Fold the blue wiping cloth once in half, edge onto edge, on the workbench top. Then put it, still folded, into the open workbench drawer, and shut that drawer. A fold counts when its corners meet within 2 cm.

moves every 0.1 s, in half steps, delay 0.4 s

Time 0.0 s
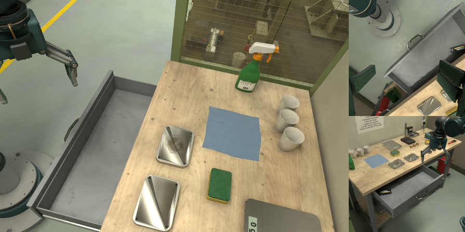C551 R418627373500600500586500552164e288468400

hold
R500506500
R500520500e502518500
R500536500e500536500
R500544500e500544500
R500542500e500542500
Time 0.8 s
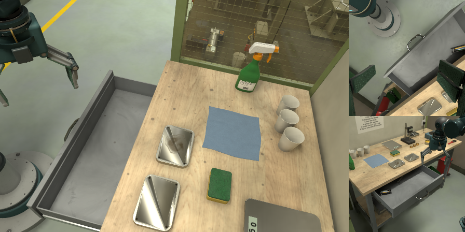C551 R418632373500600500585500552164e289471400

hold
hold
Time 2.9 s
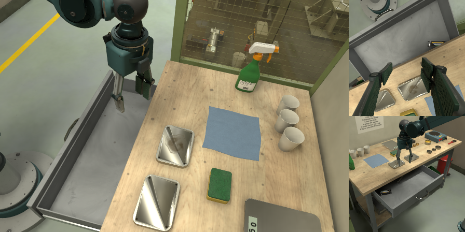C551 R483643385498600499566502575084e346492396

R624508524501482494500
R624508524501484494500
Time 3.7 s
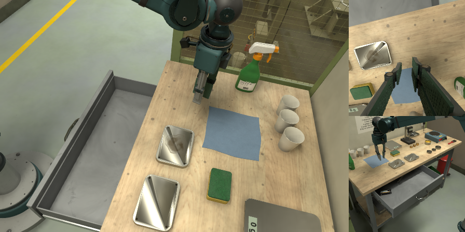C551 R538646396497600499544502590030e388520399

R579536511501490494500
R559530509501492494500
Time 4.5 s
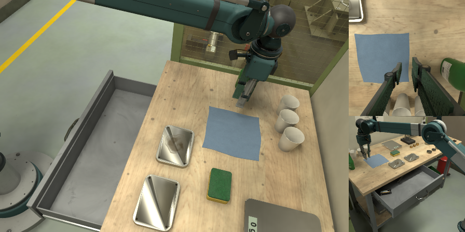C551 R577657402498600500527501596030e418559401

R498530502500498500500
R498548502
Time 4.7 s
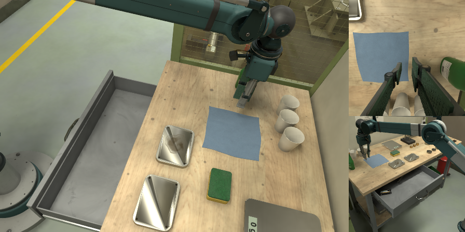C551 R577657402499600500527500596030e417558401

R496556501500498500500
R498550502500498500500
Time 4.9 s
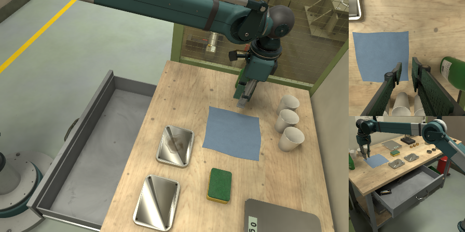C551 R577657402500600500527500596030e417557401

R498532502
R500522500
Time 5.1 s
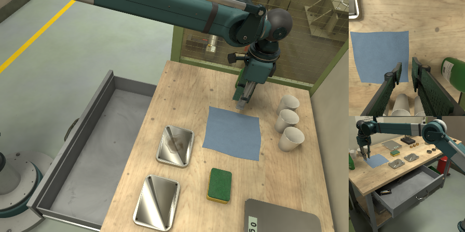C551 R576662403500600500526500596030e418558401

R500518498
R500510498
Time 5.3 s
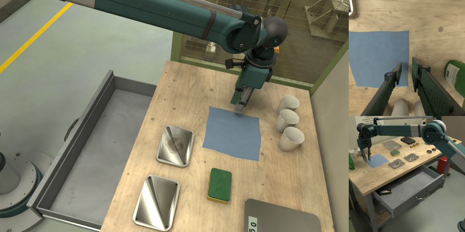C551 R576668403500600500526500597030e418559401

R500504500
hold
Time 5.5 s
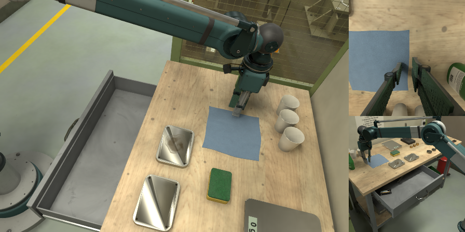C551 R576671403500600500525500597030e418560401

hold
R500504500500500500470
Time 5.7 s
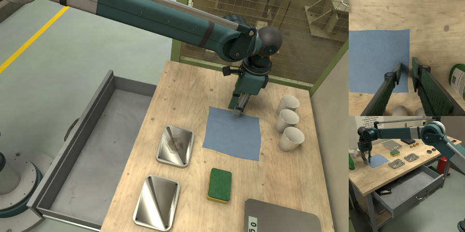C551 R576673403500600500525500597030e419561401

hold
hold
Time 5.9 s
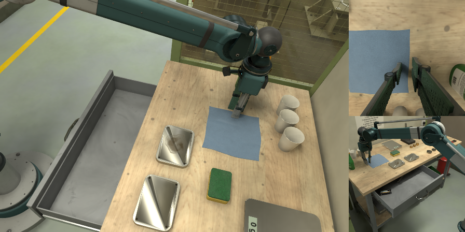C551 R576673403500600500525500597030e419561401

hold
hold
hold
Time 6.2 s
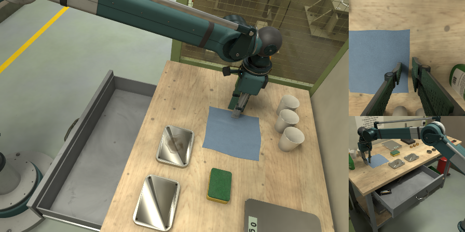C551 R576673403500600499525501597030e419561402

hold
R500502500
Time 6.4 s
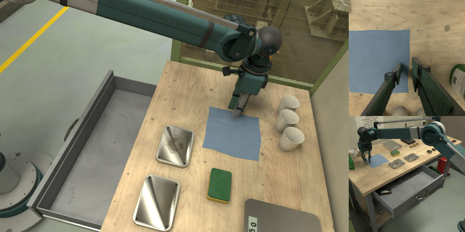C551 R576673403500600499525501597029e419561402

hold
R500504500
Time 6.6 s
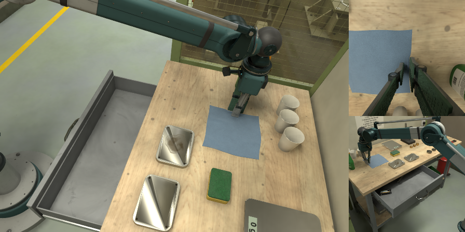C551 R576673403500600499525501597005e419561402

hold
hold
hold
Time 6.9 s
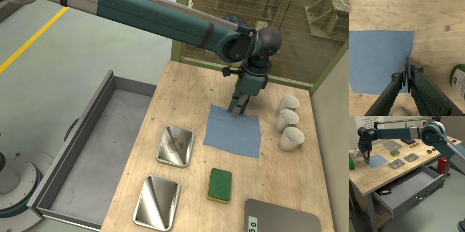C551 R576673403500600500525500597002e419561401

hold
R499486494502500500500
R496468487506500499500
R491454478511500498500
R490452472513500496500
R490454462517500495500
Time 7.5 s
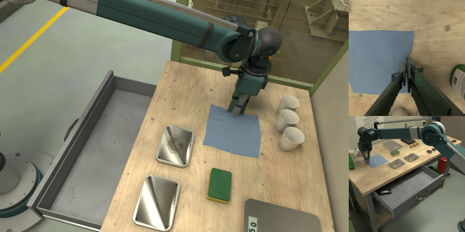C551 R576673403500600500525500597002e419561401

R491460456521500495500
R490472450525500494500
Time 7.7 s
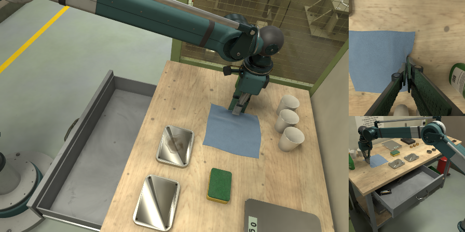C551 R575669401500600502525498597002e417557399

R486480445527500494500
R485486441529500494500
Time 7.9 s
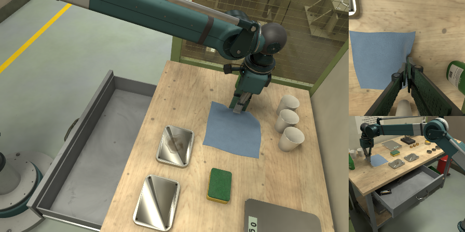C551 R574663397502600507525493596002e414552395

R485494441529500494500
R485508441525500496500
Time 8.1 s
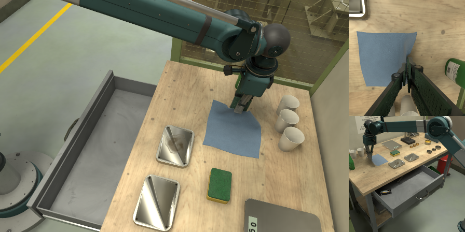C551 R573660393504599513525487596002e413551393

R485520441519498495500
R488530446512498498500
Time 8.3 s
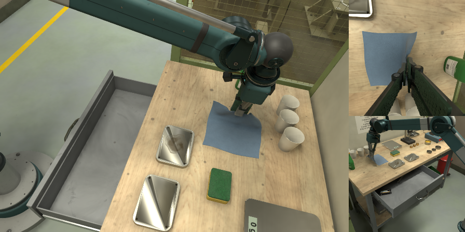C551 R571657386507597525524474593002e410547384

R488534449508500499500
R490536458500500502500
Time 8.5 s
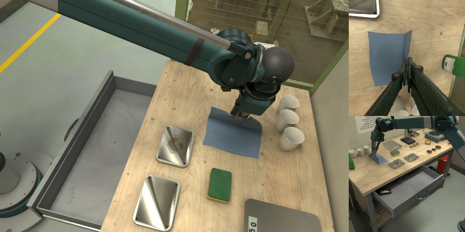C551 R570657381509594533524466591002e409546381

R491534464491500505500
R496532475483500505500
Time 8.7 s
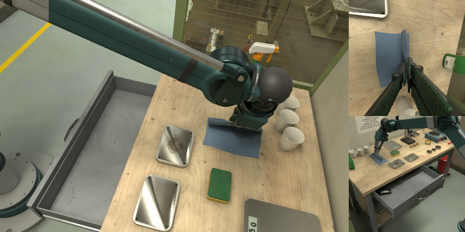C551 R568659375511591540522459588002e408546376

R497524481481500505500
R497514491
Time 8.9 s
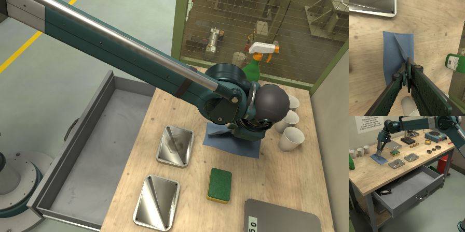C551 R567663369512590543522455587002e408548372

hold
R500500500498500500500
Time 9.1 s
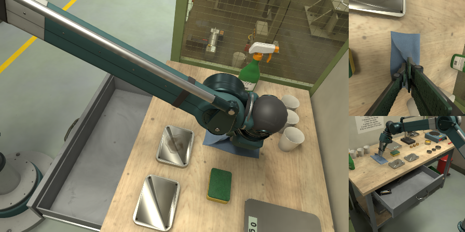C551 R566666365511591541523458588002e409550370

hold
hold
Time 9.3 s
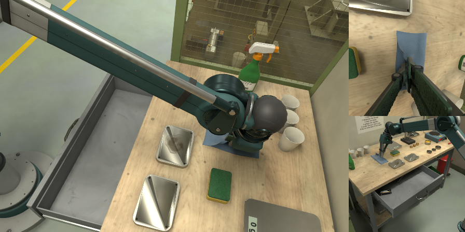C551 R565669362509593535524464590002e410551371

hold
hold
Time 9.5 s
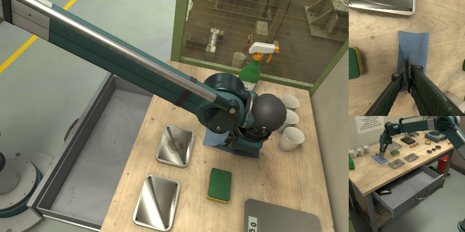C551 R565670362508594534524465591002e410551371

hold
R500500500500500500531
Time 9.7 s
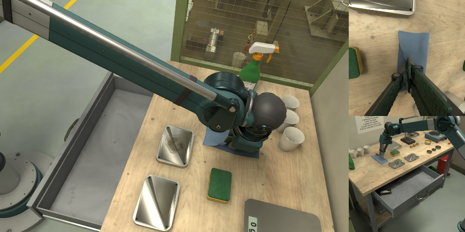C551 R565670362509594533524466591002e410550372

hold
hold
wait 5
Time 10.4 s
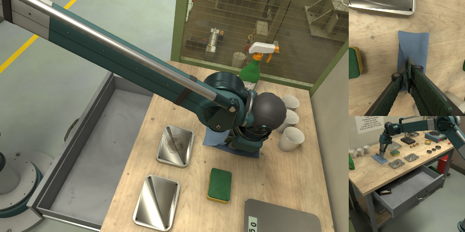C551 R565670362509594533524466591003e410550372

hold
hold
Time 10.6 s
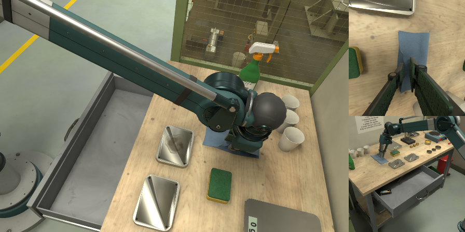C551 R565670362509594533524466591027e410550372

R500494498498500500500
R499478496492498501500
R494468497486490502500
R488470502482478499500
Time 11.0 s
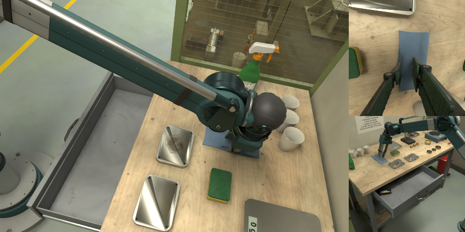C551 R565670362509594533524466591033e410550372

R482474509483466495500
R477478517485456492500
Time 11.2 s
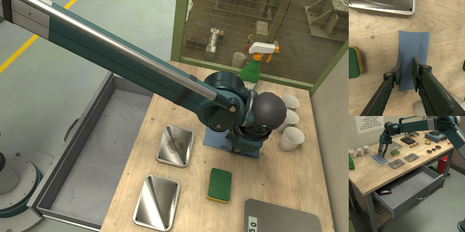C551 R565669362508594532523467591033e409549372

R475486518485448492500
R475490520487446494500
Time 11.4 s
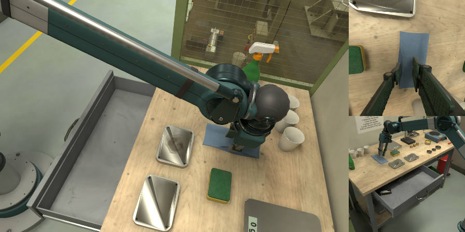C551 R565666362507596528521471593033e409548373

R476492523487444494500
R475494520489444494500
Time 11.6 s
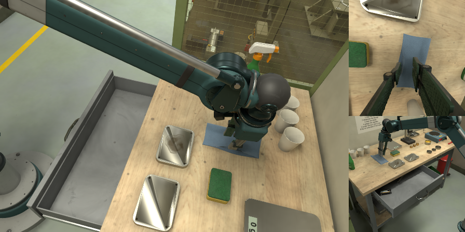C551 R563663362505597523508477597033e407545376

R472492522488444496500
R475492520488444498500
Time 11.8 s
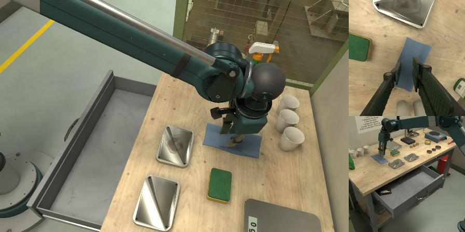C551 R560661364505598519487482598033e405541378

R474490522490444498500
R473494518490444500500
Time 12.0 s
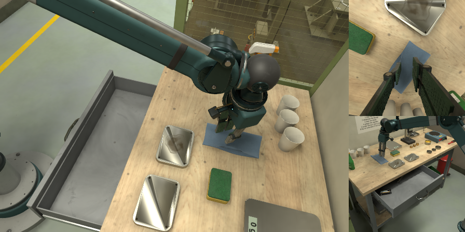C551 R557660367504599515466488593033e403538381

R473494520490444500500
R476494523492446501500
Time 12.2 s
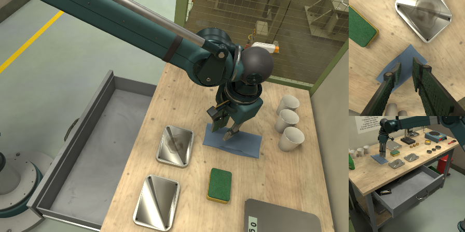C551 R554660369504599511446493584033e400535383

R476492521491452503500
R483496516493464503500
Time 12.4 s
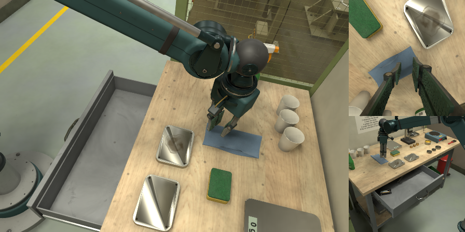C551 R550658372503600507425497566033e398531387

R491498509496478501500
R495498503500490502500
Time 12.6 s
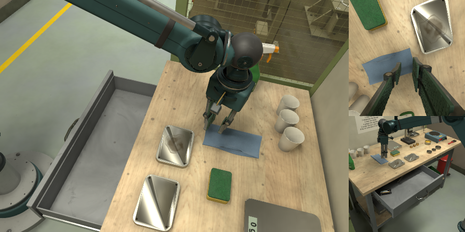C551 R548658374502600504412500548033e396528389

hold
hold
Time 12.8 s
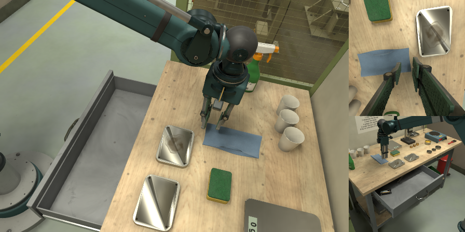C551 R546657376501600501406501535033e395527390

R502516500500502498500
R502534498499502496500
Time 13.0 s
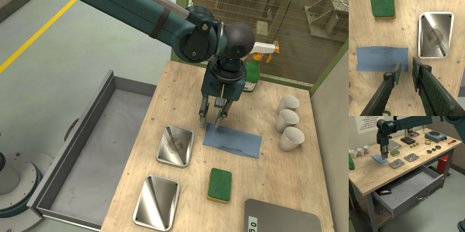C551 R544657377501600500403501525033e394526391

R502550498499502496500
R504556499497502493500
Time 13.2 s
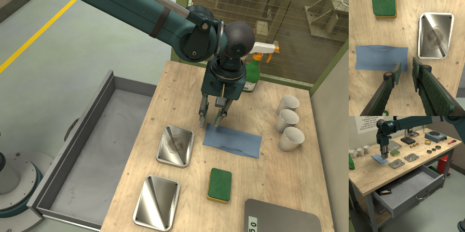C551 R544657377500600500403500525033e394527391

R507548497499502494500
R503530496
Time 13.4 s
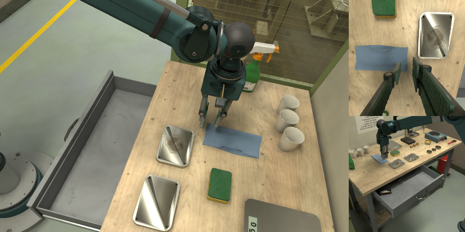C551 R544658377501600500403501525033e395527391

R501522496
R500520500498500500500
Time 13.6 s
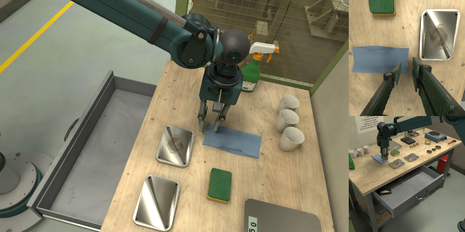C551 R545663377502600499403503526033e395528391

R500512500
hold
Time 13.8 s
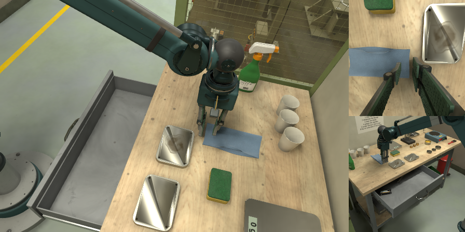C551 R545670377505600499404505527033e397529390

hold
R500506500500500500467
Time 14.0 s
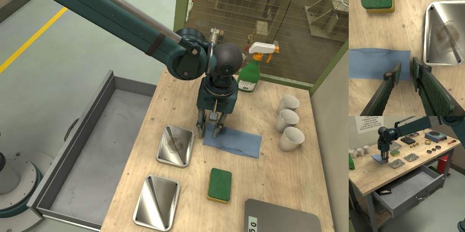C551 R545673376505600499404505527033e398530390

hold
R500504500
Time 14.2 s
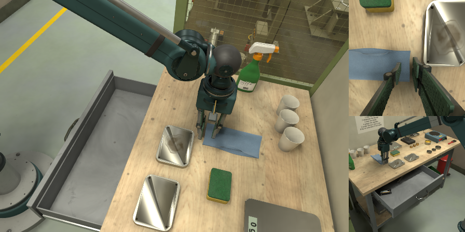C551 R545673376505600498404506527033e398530390

hold
hold
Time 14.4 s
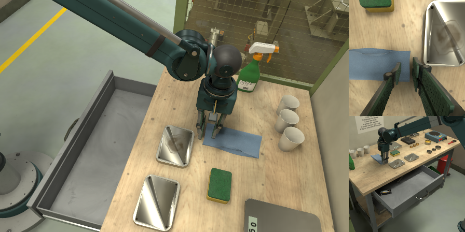C551 R545673376505600498404505527033e398530390

R500502500
hold
